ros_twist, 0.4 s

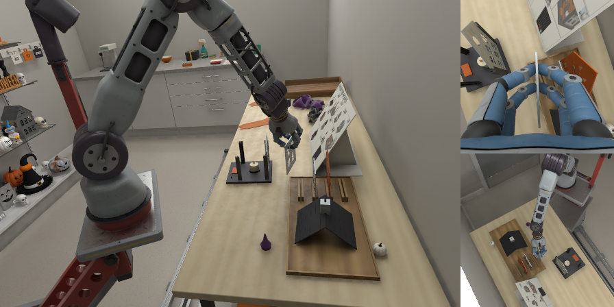R 770 149 209, 39 33 -86, 73 -69 7, 0, tips 18 -7 146, 18 6 146, -18 6 146, -18 -7 146. Base. Camera 358 -757 702, 18 87 -46, 96 -26 -12

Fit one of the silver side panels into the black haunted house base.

twist: {linear: {x: -0.097, y: 0.103, z: 0.057}, angular: {x: 0.01, y: 0.03, z: -1.13}}
gripper: {position: 0.000}
thumb: {thumb_x: 0.000, thumb_y: 0.000, thumb_z: 0.000}
index: {index_x: 0.000, index_y: 0.000, index_z: 0.000}
middle: {middle_x: 0.000, middle_y: 0.000, middle_z: 0.000}
ring: {ring_x: 0.000, ring_y: 0.000, ring_z: 0.000}
cmd_vel: {linear: {x: 0.000, y: 0.000}, angular: {z: 0.000}}
